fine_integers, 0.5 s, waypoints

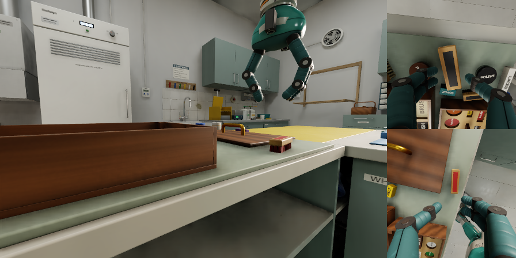R 455 -211 986, 0 0 -100, -77 -64 0, 37, tips 0 -28 146, 12 26 146, -12 26 146. L 452 360 943, 4 2 -100, 90 43 5, 51, tips 0 35 146, 12 -34 147, -12 -34 147. Base. Camera 182 -13 941, 99 -14 -9, -14 -99 0
45508,-21086,98648,-28442,13305,-74,3662,0,-2755,14572,1151,2639,14641,-1152,2594,14619,45174,36001,94340,16684,26313,690,5121,0,3462,14570,1151,-3359,14660,-1152,-3379,14673,0,0,0

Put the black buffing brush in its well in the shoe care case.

45479,-21098,98677,-28443,13285,-61,3645,0,-2741,14568,1152,2567,14631,-1152,2605,14612,45238,35793,93669,13658,27968,768,5171,0,3494,14574,1151,-3385,14660,-1152,-3409,14675,9,6,-2
